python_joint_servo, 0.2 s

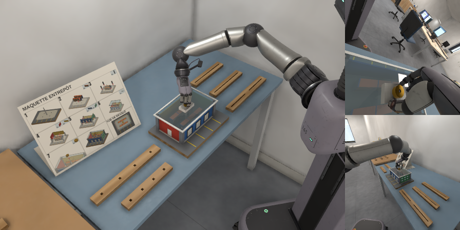R joints 124 67 32 71 -31 -76 -104, 450 -375 867, -1 -2 -100, 5 100 -2, 22, tips 13 16 104, 13 63 105, 6 37 62, -8 34 56. Torso joints 712. Base. Camera 697 658 1809, -13 -71 -69, -98 18 -1
arm.servo_j([2.172, 1.173, 0.553, 1.246, -0.549, -1.335, -1.821])
arm.gripper.move(0.022)
arm.move_thumb(0.013, 0.016, 0.104)
arm.move_index(0.013, 0.063, 0.105)
arm.move_middle(0.006, 0.037, 0.062)
arm.move_ring(-0.008, 0.034, 0.056)
torso.move(0.712)
base.move(0.000, 0.000, 0.000)

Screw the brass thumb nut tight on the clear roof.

arm.servo_j([1.968, 0.933, 0.623, 0.994, -0.556, -1.674, -2.387])
arm.gripper.move(0.021)
arm.move_thumb(0.013, 0.015, 0.104)
arm.move_index(0.012, 0.062, 0.105)
